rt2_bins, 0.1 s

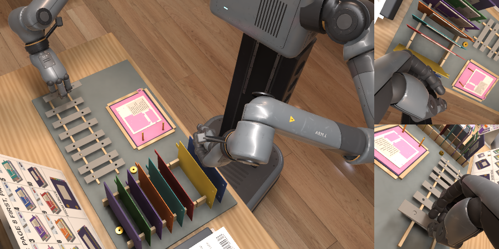R 482 -383 79, 0 0 -100, 26 97 0, 6, tips 17 37 122, 25 58 123, 6 61 123, -14 43 57. L 432 85 257, -50 -79 -36, -34 -20 92, 5, tips 17 -36 124, 24 -58 124, 6 -58 124, -14 -58 121. Camera 903 357 1091, -47 -31 -83, -63 77 6

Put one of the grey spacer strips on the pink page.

0 125 141 131 128 128 128 255 128 128 128 128 128 128 128 128 128 128 128 128 128 128 128 128 128 128 241 128 128 128 128 128 128 128 128 128 128 128 128
